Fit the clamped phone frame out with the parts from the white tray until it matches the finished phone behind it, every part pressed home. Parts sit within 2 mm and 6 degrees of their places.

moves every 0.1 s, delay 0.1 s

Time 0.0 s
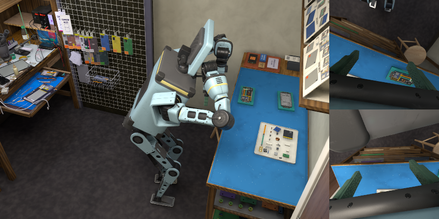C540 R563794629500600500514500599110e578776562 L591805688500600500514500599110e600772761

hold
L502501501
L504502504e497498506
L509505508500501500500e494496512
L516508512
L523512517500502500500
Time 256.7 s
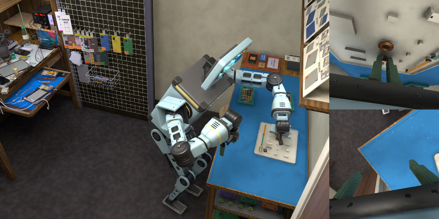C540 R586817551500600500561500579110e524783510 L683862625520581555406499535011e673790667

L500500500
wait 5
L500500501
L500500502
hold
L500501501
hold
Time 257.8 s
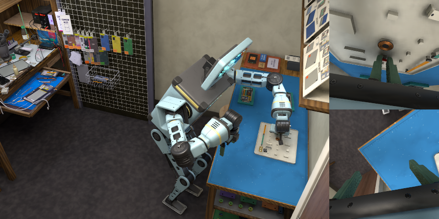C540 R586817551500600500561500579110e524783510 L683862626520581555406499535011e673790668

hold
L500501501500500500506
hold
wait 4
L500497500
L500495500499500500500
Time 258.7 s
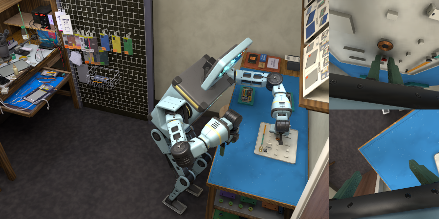C540 R586817551500600500561500579110e524783510 L683862626520581555406499535017e673791668

L499494499493500502500
L499495499487500504500
L500496500484500505500
L501498500484500506500
L501500499485500506500
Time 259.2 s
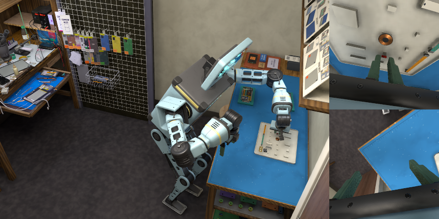C540 R586817551500600500561500579110e524783510 L683859626516589542406501535017e675789677

L500500498485500506500
L500500499484500506500
L500500500484500507500
L500501500484500507500e500503530
L500501499485500506500
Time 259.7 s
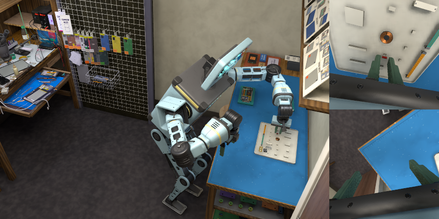C540 R586817551500600500561500579110e524783510 L683859625506599514406501535017e677791693

L500501499491500503500
L500502499497500501500
hold
hold
hold
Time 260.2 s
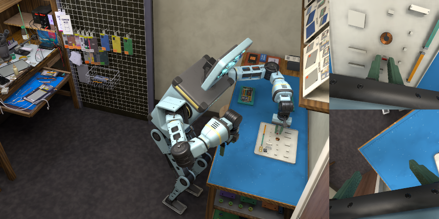C540 R586817551500600500561500579110e524783510 L683860625501600500406501535017e676792701

hold
L500501501500500501500
L499503502
hold
L500503501
hold
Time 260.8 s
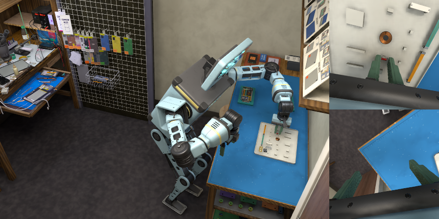C540 R586817551500600500561500579110e524783510 L683861625500600500406500535017e676793701

L500502500
L500501499
hold
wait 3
L500499500
hold
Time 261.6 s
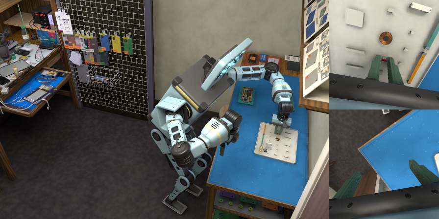C540 R586817551500600500561500579110e524783510 L683862625500600500406500535017e676793701

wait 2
L499499500
L499499500500500500497
hold
L500500500500500500497
hold
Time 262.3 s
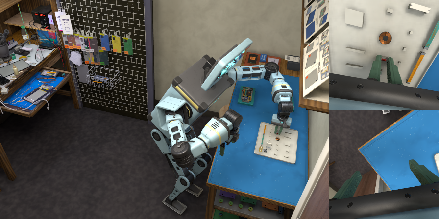C540 R586817551500600500561500579110e524783510 L683861625500600500406500535014e676793701

L500500500500500500497
hold
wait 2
L500497501
L500495501
L500495500
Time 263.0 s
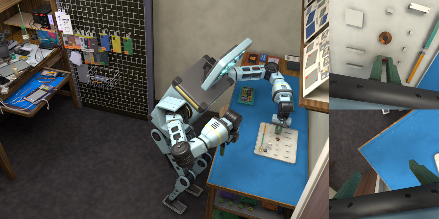C540 R586817551500600500561500579110e524783510 L683861625500600500406500535011e676793701

L500496500
L501490501
L503485504
L506486515500505500500
L509490527501510500500
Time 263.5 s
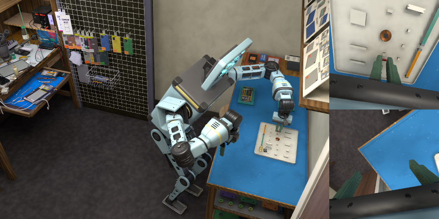C540 R586817551500600500561500579110e524783510 L683856626500600500406500535011e676791702

L510494532500514500500
L510497533500516500500e493499530
L510499534500517500500
L511499534500517500500
L511500535501517500500
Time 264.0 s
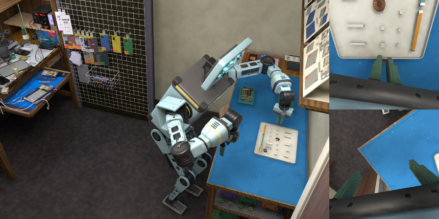C540 R586817551500600500561500579110e524783510 L688853642500600500418500558011e673790718

L512500535501517500500
L512499534500518500500
L511498533500518500500
L510498533500517500500
L509499533500517500500
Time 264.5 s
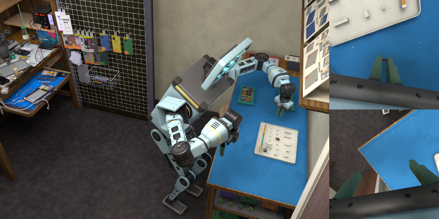C540 R586817551500600500561500579110e524783510 L694852661500600500441500581011e666793733

L510499534501517500500
L512499535501517500500
L512498535500517500500
L511498535500518500500
L511499535501518500500
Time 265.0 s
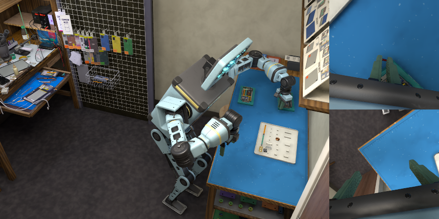C540 R586817551500600500561500579110e524783510 L700851679500600500469500595011e658795744

L512499535501517500500
L513498535500517500500
L513498535500518500500
L512498535500518500500
L512498534500516500500
